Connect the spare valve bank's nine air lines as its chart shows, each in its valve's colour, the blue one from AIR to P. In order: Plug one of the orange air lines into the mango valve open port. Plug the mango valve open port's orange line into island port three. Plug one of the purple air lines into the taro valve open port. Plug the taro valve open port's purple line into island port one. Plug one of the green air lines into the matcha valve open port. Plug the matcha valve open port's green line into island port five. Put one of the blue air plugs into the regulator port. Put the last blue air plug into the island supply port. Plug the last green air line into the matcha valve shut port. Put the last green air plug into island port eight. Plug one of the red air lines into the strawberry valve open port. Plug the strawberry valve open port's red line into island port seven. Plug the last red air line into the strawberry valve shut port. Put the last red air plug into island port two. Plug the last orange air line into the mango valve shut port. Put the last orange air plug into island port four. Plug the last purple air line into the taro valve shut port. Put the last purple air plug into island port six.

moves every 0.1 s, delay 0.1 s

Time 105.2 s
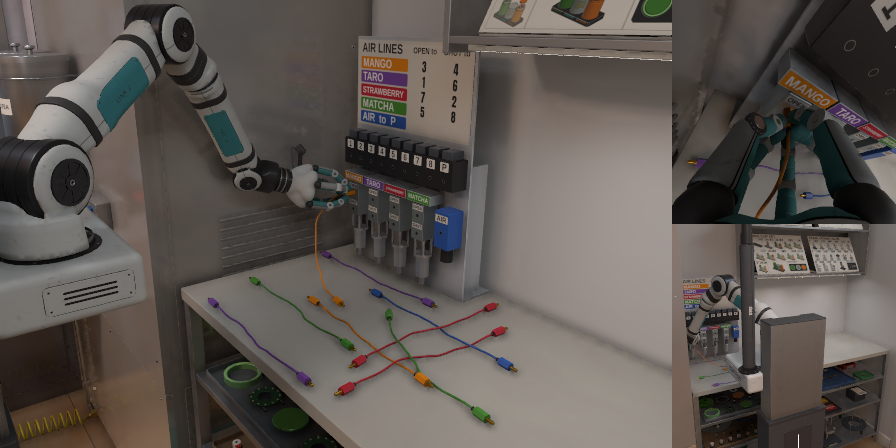C519 R508604612588532536528526408008t500491647i518498649m513507636r498512647l493501644e427507528

R497498495t500505498m498498497
Rt500508496i488501494r503491495
Rt500512494i488501495m499498498r503491495
Rt500514491
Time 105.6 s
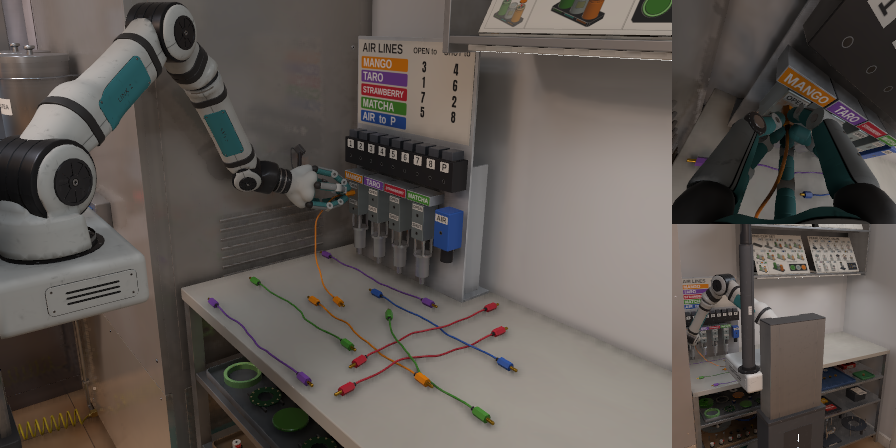C519 R508604611588531536529526408007t500489648i518496650m512505633r498510646l493500645e427506528

Rt500501497i507497500m490497500r492504501l493496501
Rt500489499i508497500m504517509r491504501
Rt500489499i508497500m505516509r491504501l493496501
Rt500488498i508497499m507515508r493506500l492496500
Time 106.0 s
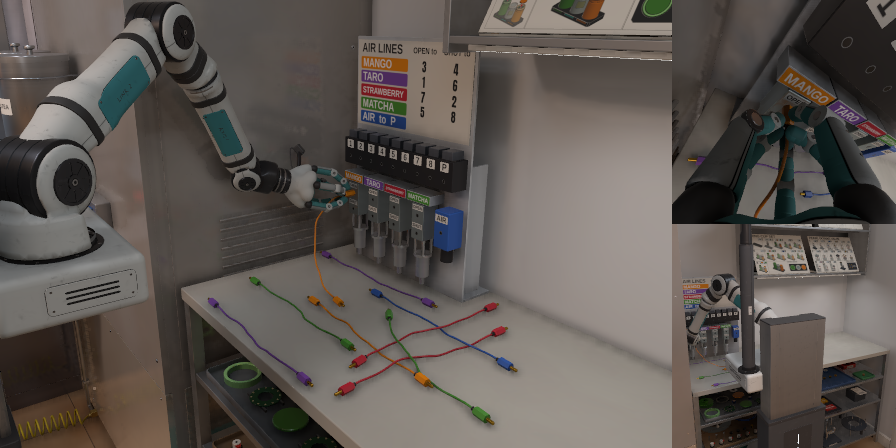C519 R507604611588531536529526408010t500487647i522494649m508506635r493513647l490498645e427506528

Rt500486499i508497499m509514507r495506500l492497500
Rt500483501i508496499m508511506r495507500l492497500
Rt500488501i506497499r495507499l491497501
Rt500495501i504498498r495507499l490496501
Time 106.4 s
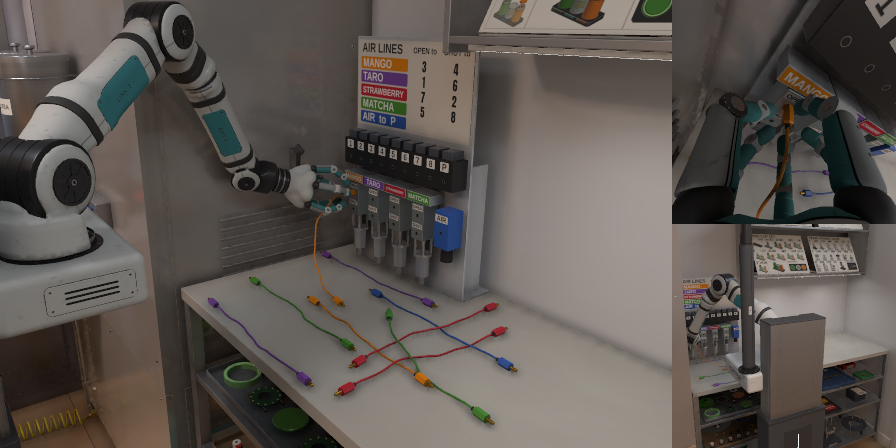C519 R507604611588531536529526408043t500468646i531491648m519526645r486519647l481494645e427506528

Rr494508500l489496501
Rl490497501
Rl493498501
hold
